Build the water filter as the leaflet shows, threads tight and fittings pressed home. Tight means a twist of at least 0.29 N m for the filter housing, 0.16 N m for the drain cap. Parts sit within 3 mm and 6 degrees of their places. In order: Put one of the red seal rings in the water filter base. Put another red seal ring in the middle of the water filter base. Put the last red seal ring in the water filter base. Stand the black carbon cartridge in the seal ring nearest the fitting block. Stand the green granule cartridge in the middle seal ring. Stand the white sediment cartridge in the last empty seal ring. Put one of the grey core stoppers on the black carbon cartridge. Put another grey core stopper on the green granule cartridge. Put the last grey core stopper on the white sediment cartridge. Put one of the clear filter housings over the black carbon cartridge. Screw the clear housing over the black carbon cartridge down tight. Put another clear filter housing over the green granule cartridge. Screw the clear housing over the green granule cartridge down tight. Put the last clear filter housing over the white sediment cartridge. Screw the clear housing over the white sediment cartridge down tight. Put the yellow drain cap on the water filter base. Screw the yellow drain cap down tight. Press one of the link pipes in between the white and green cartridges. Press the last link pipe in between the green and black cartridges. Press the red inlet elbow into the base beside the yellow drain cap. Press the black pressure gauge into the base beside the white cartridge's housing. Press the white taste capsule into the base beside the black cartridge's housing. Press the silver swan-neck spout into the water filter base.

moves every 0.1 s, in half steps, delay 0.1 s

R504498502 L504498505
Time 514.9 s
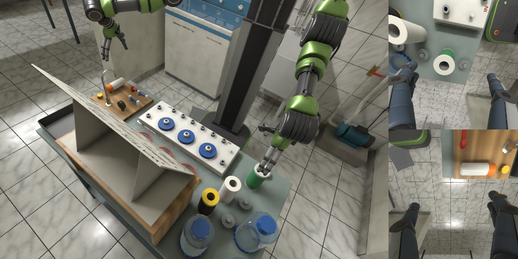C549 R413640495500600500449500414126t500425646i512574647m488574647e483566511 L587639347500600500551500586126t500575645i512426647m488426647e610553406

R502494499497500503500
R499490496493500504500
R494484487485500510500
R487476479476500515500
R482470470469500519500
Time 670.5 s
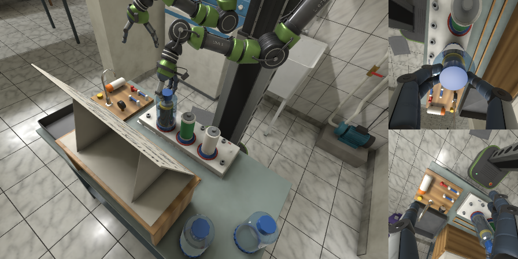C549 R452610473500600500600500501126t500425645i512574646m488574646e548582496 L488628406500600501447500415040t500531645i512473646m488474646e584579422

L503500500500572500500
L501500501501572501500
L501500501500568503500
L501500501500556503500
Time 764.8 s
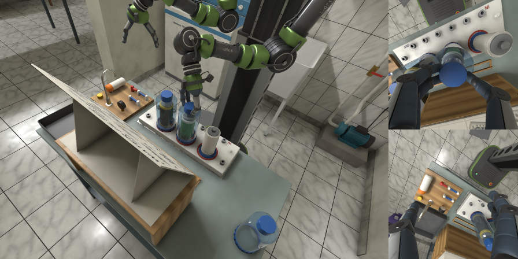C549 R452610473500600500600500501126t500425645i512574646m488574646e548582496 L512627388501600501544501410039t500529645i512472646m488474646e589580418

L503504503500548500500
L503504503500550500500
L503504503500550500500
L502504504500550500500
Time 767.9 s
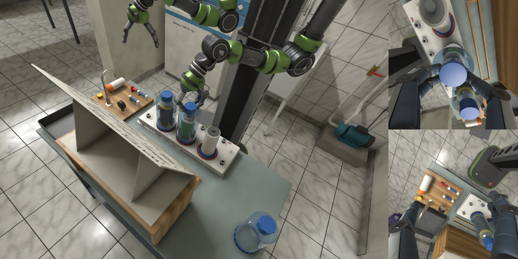C549 R452610473500600500600500501126t500425645i512574646m488574646e548582496 L512627390501600499413501451039t500529645i512471647m488474646e609584421

Lt500502500i500498500m500498500
Lt500503500i500497500m500497500
Lt500504500i500496500m500496500
Lt500510500i500491500m500490500
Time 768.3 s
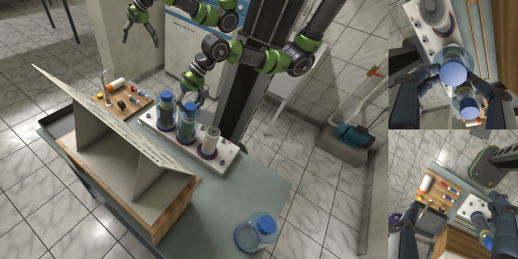C549 R452610473500600500600500501126t500425645i512574646m488574646e548582496 L512627390501600499413501451044t500531645i512469647m488471646e609584421

Lt500508500i500493500
Lm500493501
L503498500
hold
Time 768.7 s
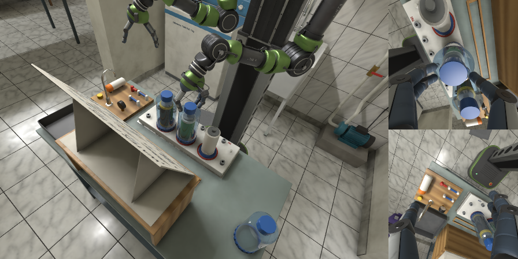C549 R452610473500600500600500501126t500425645i512574646m488574646e548582496 L512627390502600499413501451061t500540645i512461647m488462647e609584421

L506498497501500501500m500499500
L507500495502498504500
L507500495502486504500
L506500497500470503500
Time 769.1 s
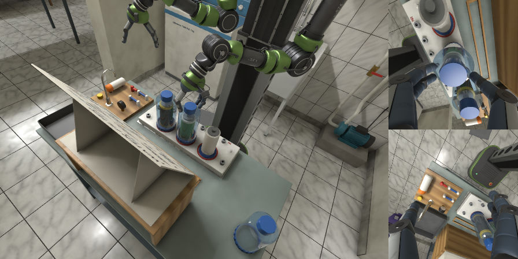C549 R452610473500600500600500501126t500425645i512574646m488574646e548582496 L512627389501600500413501450062t500540645i512461647m488461647e609584421

L504498498501446501500
L501498501500428500500
L501498501500414500500
L501498501500408500500
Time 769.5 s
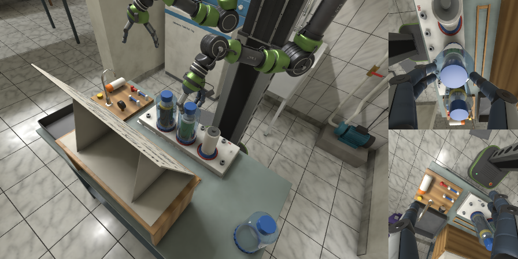C549 R452610473500600500600500501126t500425645i512574646m488574646e548582496 L513627389500600501431501428062t500540645i512461647m488460647e609584421

L500498500499406501500
L500498500497406500500
L500498500499406499500
L501498501499406499500
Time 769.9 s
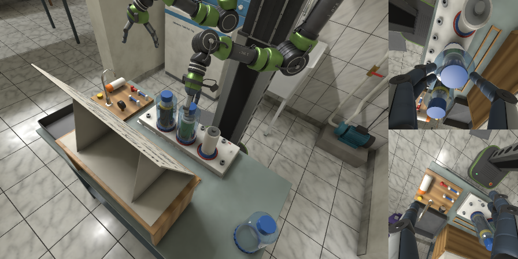C549 R452610473500600500600500501126t500425645i512574646m488574646e548582496 L513627389499600501474500403062t500540645i512461647m488460647e603583421

L501498501500406500500
L501498501499408499500
L503498500499420499500
L503498500499434499500
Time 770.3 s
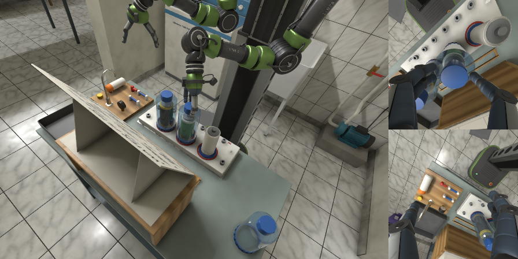C549 R452610473500600500600500501126t500425645i512574646m488574646e548582496 L512627389499600500524500403062t500540645i512461647m488460647e595582420

L503498500500450500500
L503498500500464500500
L501498501500478500500
hold
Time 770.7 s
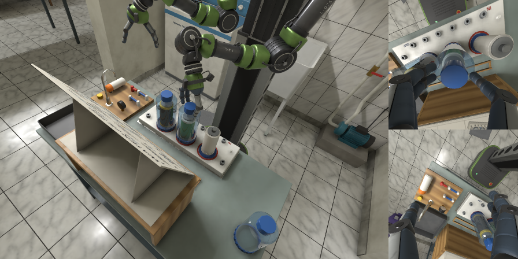C549 R452610473500600500600500501126t500425645i512574646m488574646e548582496 L512627389499600500550500413062t500540645i512461647m488460647e589580419

hold
Lt500496501i500504500m500504500
Lt500495501i500505500m500505500
Li500505500m500505500
